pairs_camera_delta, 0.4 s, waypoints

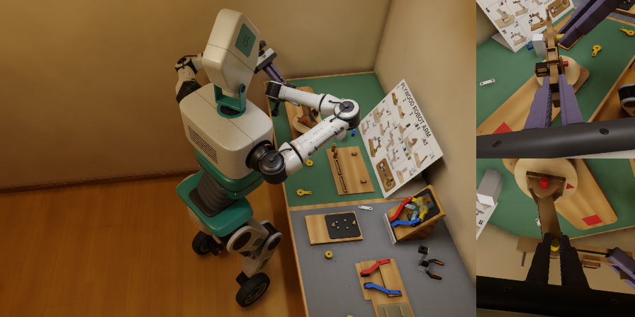R 268 -259 1745, 50 0 86, -76 -47 44, 14. L 204 -330 1808, 65 75 9, -64 61 -46, 11. Base. Camera 1407, -5 -63 -77

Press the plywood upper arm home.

R: position x=+2 y=-3 z=+2 rotation rx=+0.5 ry=-0.2 rz=+0.1 grip=+19 | L: position x=+0 y=+0 z=+0 rotation rx=+0.1 ry=+0.2 rz=-0.1 grip=+28 | base forward=+0 left=+0 turn_left=+0.0
